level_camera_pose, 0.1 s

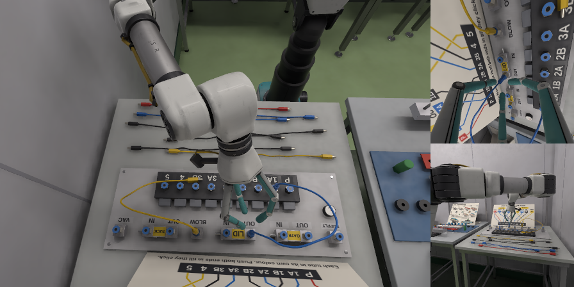R 68 546 74, 18 86 -48, 67 25 70, 31, tips 0 -22 200, 19 11 199, -19 11 199. Base. Camera 654, -1 90 43, 100 1 0
R517636269518586452567525570031t500500500i500500500m500500500 B500500500

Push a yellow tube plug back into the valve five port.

R517636270518586452567525570032t500499500m499500500
